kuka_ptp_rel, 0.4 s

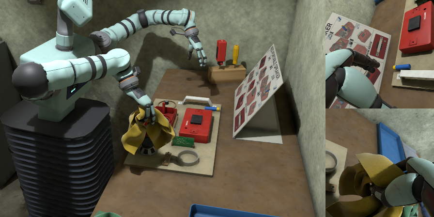R joints 128 79 -96 127 -134 102 -111, 497 -213 201, 0 1 -100, 90 -44 -1, 0, tips 21 47 99, 17 69 107, 4 34 103. L joints 80 92 -51 100 130 -74 9, 550 320 202, 0 0 -100, -77 64 0, 81, tips 13 10 103, 18 -89 104, 3 -89 105. Torso joints 156. Base. Camera 834 -1054 769, -27 82 -50, 95 30 -1

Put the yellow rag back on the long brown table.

R: PTP_REL {A1 0.65, A2 0.60, A3 -3.79, A4 -10.20, A5 -2.07, A6 6.38, A7 -0.18}
